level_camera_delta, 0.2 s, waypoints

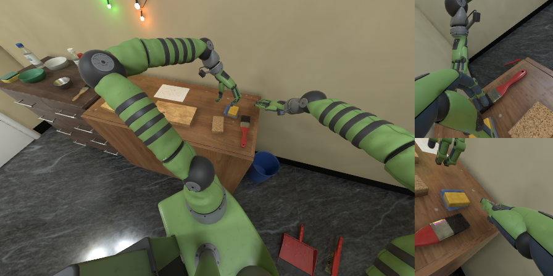R 318 545 484, -1 100 4, -27 -4 96, 31, tips 63 122 85, 27 162 112, 4 173 119. L 88 478 562, 3 100 0, -93 3 37, 66, tips 15 0 145, 23 -81 144, 6 -81 144. Camera 1412, 0 82 57, 100 0 0

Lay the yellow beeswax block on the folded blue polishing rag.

R500500500500500500499i500500500m500500500 L488493490499500500499t500501500i500500500m500500500
